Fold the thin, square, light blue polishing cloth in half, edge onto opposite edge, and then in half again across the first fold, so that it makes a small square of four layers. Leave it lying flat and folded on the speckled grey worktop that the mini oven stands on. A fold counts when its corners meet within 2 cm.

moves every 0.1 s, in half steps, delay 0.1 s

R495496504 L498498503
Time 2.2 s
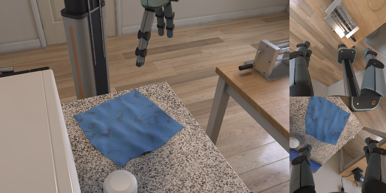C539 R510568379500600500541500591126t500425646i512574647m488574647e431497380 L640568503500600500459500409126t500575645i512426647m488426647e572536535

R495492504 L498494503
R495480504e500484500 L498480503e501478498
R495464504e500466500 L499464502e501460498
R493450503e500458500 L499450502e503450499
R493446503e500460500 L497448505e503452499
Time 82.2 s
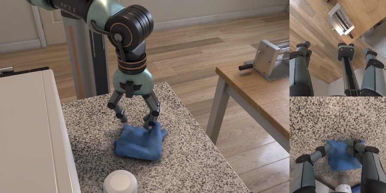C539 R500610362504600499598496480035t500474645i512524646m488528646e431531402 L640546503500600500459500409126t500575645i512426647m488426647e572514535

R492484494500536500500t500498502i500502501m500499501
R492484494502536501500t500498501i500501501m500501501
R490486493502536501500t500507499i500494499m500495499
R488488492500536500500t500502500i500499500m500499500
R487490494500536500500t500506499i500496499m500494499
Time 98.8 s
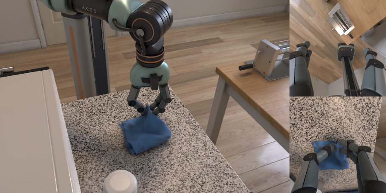C539 R508608369501600504597498523007t500487645i512511646m488512646e439537407 L640546503500600500459500409126t500575645i512426647m488426647e572514535

R480472465494500501500t500496500i500504500m500504500
R482486466t500492500i500508500m500508500
R486494474497500501500t500485500i500516500m500515500
R491498484
R494498494i500510500
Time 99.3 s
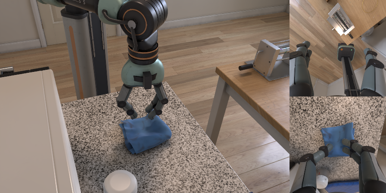C539 R504604361500600501597500523027t500477645i512521646m488522646e436531401 L640546503500600500459500409126t500575645i512426647m488426647e572514535

hold
hold
hold
R504496505498508499500t500502500i500499500m500499500
R508496506498516499500t500505499i500496499m500496499
R513494506497524498500t500501500i500499500m500499500
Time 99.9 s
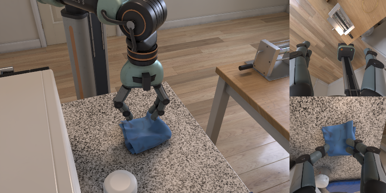C539 R504604360500600500598500521039t500472645i512528646m488527646e436531401 L640546503500600500459500409126t500575645i512426647m488426647e572514535

R514492507495530497500
R515494510496534495500t500498501i500501501
R513496509496534495500
R514494507496534495500
R513494506496536495500
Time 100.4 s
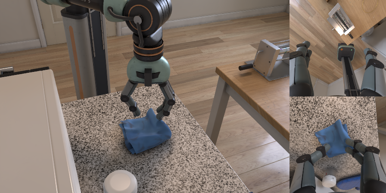C539 R508603361503600496600497493037t500472645i512527647m488526646e437533402 L640546503500600500459500409126t500575645i512426647m488426647e572514535

R511496505496536495500
R512496508496536495500
R510496507496534495500
R508498506495534497500
R508500506495534497500
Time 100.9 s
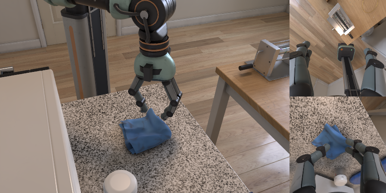C539 R512602362506599491592492461037t500472646i512527647m488526646e438535404 L640546503500600500459500409126t500575645i512426647m488426647e572514535

R508500506496536495500
R507500504496536495500
R507500504496536495500
R506500506496534495500
R504502505496534495500
